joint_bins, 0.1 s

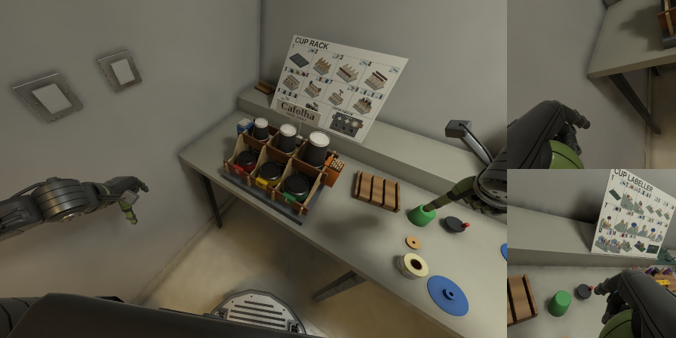R joints 126 81 -125 135 56 -99 119, 379 -395 221, 15 2 -99, 40 -91 4, 71, tips 15 -12 123, 15 104 124, 6 44 74, -10 40 66, -22 39 60. L joints 98 102 -121 136 38 -53 62, 333 381 98, 0 0 -100, -99 -17 0, 61, tips 15 5 125, 15 -99 126, 6 -43 74, -10 -40 66, -21 -39 60. Torso joints 414. Base. Head 8 50. Camera 96 10 598, 64 9 -77, 14 -99 0

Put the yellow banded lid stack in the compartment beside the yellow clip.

129 133 129 127 126 129 121 188 128 128 128 128 128 128 128 128 128 128 128 128 128 128 128 128 128 128 128 128 128 128 160 128 128 128 128 128 128 128 128 128 128 128 128 128 128 128 128 128 128 128 128 128
